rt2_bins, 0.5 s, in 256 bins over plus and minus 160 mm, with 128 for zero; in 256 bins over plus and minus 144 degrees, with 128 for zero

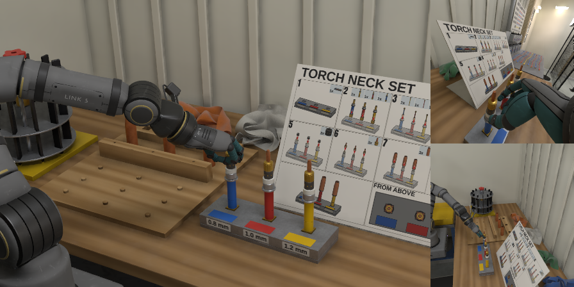R 439 -160 148, 54 7 -84, 13 -99 0, 16, tips 12 18 105, 17 61 105, 5 32 89. Base. Camera -610 -789 792, 76 47 -45, 51 -86 -5

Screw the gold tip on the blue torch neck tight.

0 136 129 128 128 128 128 205 128 128 128 128 128 128 128 128 128 128 128 128
